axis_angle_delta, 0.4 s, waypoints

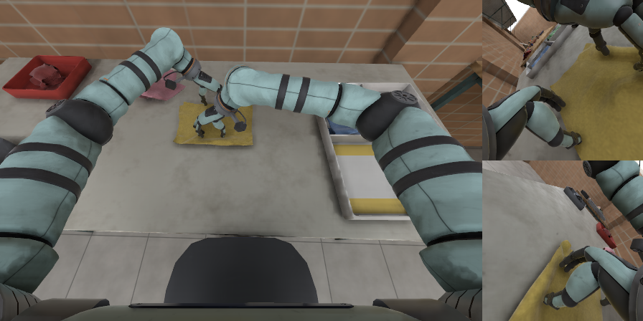R 506 94 25, 0 0 -100, 7 100 0, 52, tips 12 7 104, 18 72 105, 3 72 105. L 646 97 22, 0 0 -100, 4 100 0, 52, tips 12 -7 104, 18 -72 105, 4 -72 105. Base. Head 0 49. Camera 193 1 449, 46 0 -89, 0 -100 0

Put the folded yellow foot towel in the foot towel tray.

right position: 0.1 -0.1 -1.1; rotation: -0.53 0.35 -0.77 0.4; gripper: 5.2; thumb: 0.0 0.0 0.0; index: 0.0 -0.1 0.0; middle: 0.0 -0.1 0.0
left position: -0.7 -0.3 -0.9; gripper: 5.2; thumb: 0.0 0.0 0.0; index: 0.0 0.0 0.0; middle: 0.0 0.0 0.0
base: 0.0 0.1 0.0
head: -0.4 0.1
